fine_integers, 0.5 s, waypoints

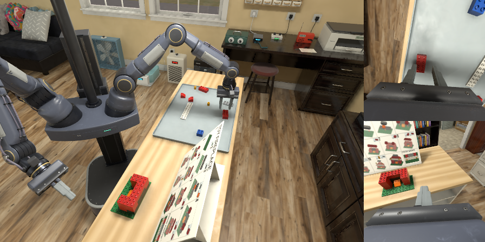R 578 -45 127, 61 59 -53, 69 -72 0, 0. L 222 705 80, 0 -1 -100, -41 -91 1, 41. Base. Camera 1012 210 765, -72 22 -66, 29 96 0
57755,-4509,12738,-22899,-9239,-12697,0,22153,70513,7973,30661,-6578,29,4055,0,0,0

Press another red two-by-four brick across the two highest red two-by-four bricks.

57775,-4527,12725,-22897,-9231,-12697,144,21716,71763,5547,30653,-6936,-7,4055,-1,2,-3
